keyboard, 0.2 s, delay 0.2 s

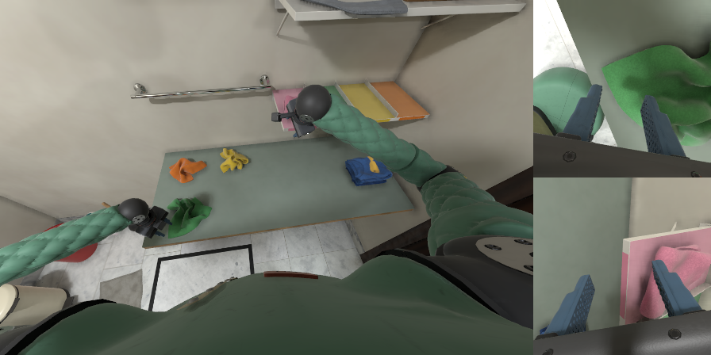R 99 427 539, -10 80 59, -37 -58 72, 62. L -441 765 266, 4 100 6, 35 -7 93, 42. Base. Head -9 54. Camera 1603, 0 82 58, 100 0 0

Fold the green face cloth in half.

R> a29 f20 s15 k2 q6 l3 L> f2 q1
